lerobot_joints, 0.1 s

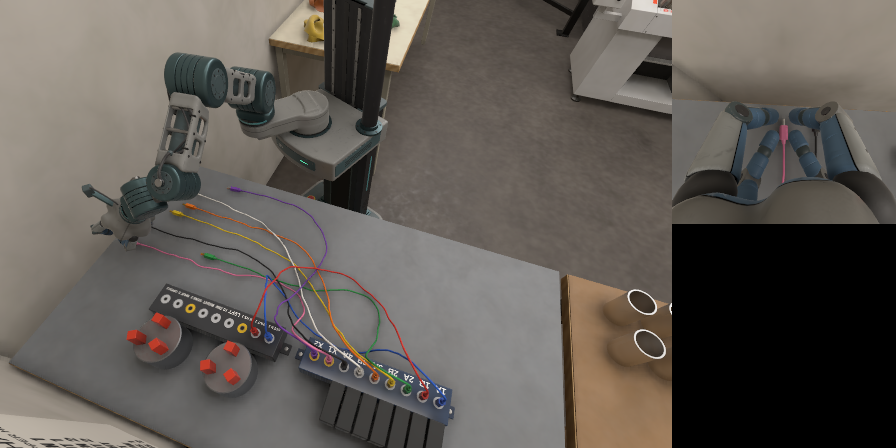R joints 22 -51 45 86 55 36 -171, 694 -63 74, 30 -60 -74, -87 16 -47, 26, tips 0 -23 158, 22 0 158, 0 22 158, -23 0 157. Torso joints 587. Base. Camera 672 662 806, -42 -36 -83, -67 74 2
{"j1.pos": 21.6, "j2.pos": -50.8, "j3.pos": 45.2, "j4.pos": 85.9, "j5.pos": 55.4, "j6.pos": 35.6, "j7.pos": -171.2, "grip.pos": 16, "thumb_x.pos": 0.0, "thumb_y.pos": -22.8, "thumb_z.pos": 157.7, "index_x.pos": 22.4, "index_y.pos": 0.0, "index_z.pos": 157.5, "middle_x.pos": 0.0, "middle_y.pos": 22.4, "middle_z.pos": 157.7, "ring_x.pos": -22.7, "ring_y.pos": 0.0, "ring_z.pos": 157.4, "t1.pos": 587.2, "forward.pos": 0.0, "left.pos": 0.0, "turn_left.pos": 0.0}

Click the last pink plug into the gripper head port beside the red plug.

{"j1.pos": 21.6, "j2.pos": -50.8, "j3.pos": 45.9, "j4.pos": 85.9, "j5.pos": 55.1, "j6.pos": 35.3, "j7.pos": -170.6, "grip.pos": 16, "thumb_x.pos": 0.0, "thumb_y.pos": -22.8, "thumb_z.pos": 157.7, "index_x.pos": 22.5, "index_y.pos": 0.0, "index_z.pos": 157.5, "middle_x.pos": 0.0, "middle_y.pos": 22.9, "middle_z.pos": 157.7, "ring_x.pos": -23.0, "ring_y.pos": 0.0, "ring_z.pos": 157.3, "t1.pos": 587.1, "forward.pos": -0.1, "left.pos": 0.0, "turn_left.pos": 0.0}
